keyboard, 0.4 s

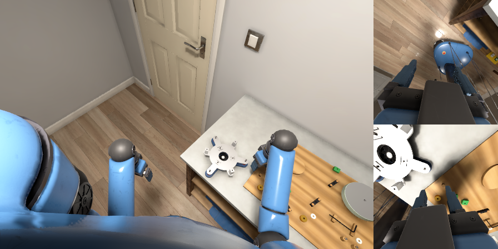R 315 735 279, -1 100 1, 96 0 28, 49. L -201 726 240, 0 100 0, 95 0 -31, 94. Base. Camera 836, 0 83 56, 100 0 0

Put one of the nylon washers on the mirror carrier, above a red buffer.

R> d70 f4 s61 x17
